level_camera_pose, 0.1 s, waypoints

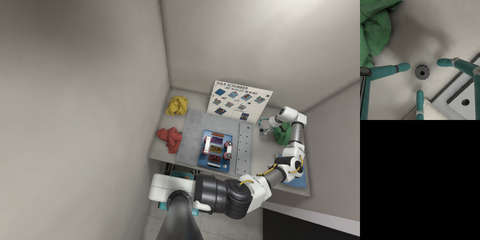R 673 1107 399, 0 100 0, -100 0 7, 66, tips 0 -29 200, 39 22 199, -39 23 199. Base. Camera 1913, -1 92 40, 100 1 0
R668777350500600500400500507066t500500500i500500500m500500500 B500500500

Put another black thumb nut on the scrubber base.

R667778350500600500400500509053t500498500i490494500m510494500
